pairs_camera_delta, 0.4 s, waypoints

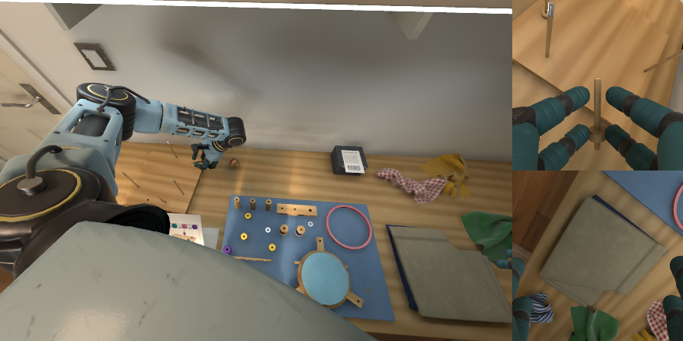R 542 224 360, 0 53 85, -52 -72 46, 112, tips 19 -66 131, 19 66 131, -19 66 131, -19 -66 131. L -211 -38 734, -66 36 66, -32 -93 19, 12, tips 19 14 131, 19 -14 131, -19 -14 131, -19 14 131. Base. Head 29 57. Camera 747, 0 -54 -84

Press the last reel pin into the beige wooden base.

R: position x=+0 y=+0 z=+0 rotation rx=+0.0 ry=-0.2 rz=+0.0 index index_x=+0 index_y=+0 index_z=+0 middle middle_x=+0 middle_y=+0 middle_z=+0 ring ring_x=+0 ring_y=+0 ring_z=+0 | L: position x=-13 y=-4 z=+18 rotation rx=+0.8 ry=-3.6 rz=+16.9 grip=+1 thumb thumb_x=+0 thumb_y=+0 thumb_z=+0 index index_x=+0 index_y=+0 index_z=+0 middle middle_x=+0 middle_y=+4 middle_z=-2 ring ring_x=+0 ring_y=-4 ring_z=-2 | base forward=+0 left=+0 turn_left=+0.0 | head pan=+0.0 tilt=-0.1
